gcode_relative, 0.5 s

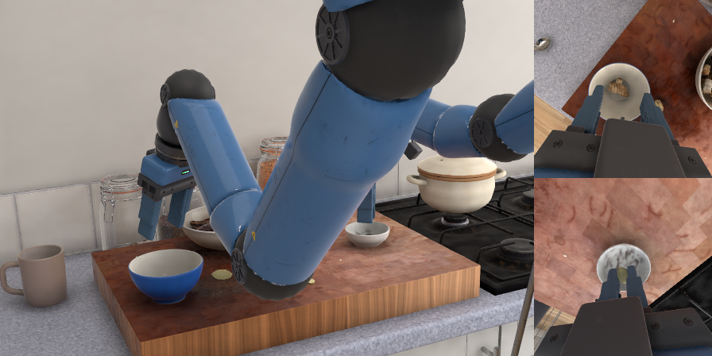R 714 -132 117, 2 0 -100, 77 -64 2, 14. L 661 271 185, 30 17 -94, 50 -87 0, 55. Camera -426 534 558, 89 -37 -27, -39 -92 -4

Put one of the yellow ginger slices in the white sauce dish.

T1 G91 G1 X-1.9 Y-1.6 Z-34.9 A0.1 B1.1 C0.0 S0.0
T2 G91 G1 X0.1 Y0.1 Z0.0
